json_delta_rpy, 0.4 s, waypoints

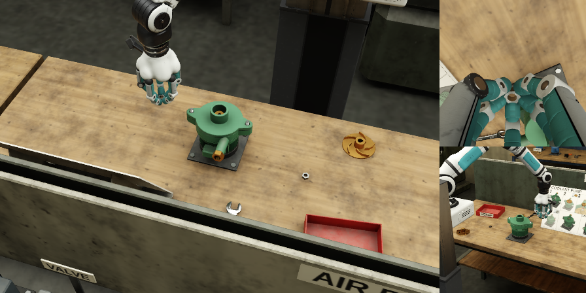R 546 -342 174, 0 0 -100, -14 99 0, 12, tips 0 -16 147, 14 -4 146, 8 11 147, -8 11 146, -14 -5 147. Base. Camera 1416 53 1090, -62 -17 -76, -27 96 1

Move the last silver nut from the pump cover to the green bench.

{"arm": {"position": {"x": 22.7, "y": -82.4, "z": -40.6}, "rotation": {"roll": 0.0, "pitch": 0.4, "yaw": -28.0}, "grip": 0.00, "thumb": {"thumb_x": 0.0, "thumb_y": 12.2, "thumb_z": -6.8}, "index": {"index_x": -14.0, "index_y": -0.7, "index_z": -7.1}, "middle": {"middle_x": -5.4, "middle_y": -8.8, "middle_z": -5.1}, "ring": {"ring_x": 4.4, "ring_y": -9.5, "ring_z": -6.1}, "little": {"little_x": 13.8, "little_y": 2.3, "little_z": -7.2}}}
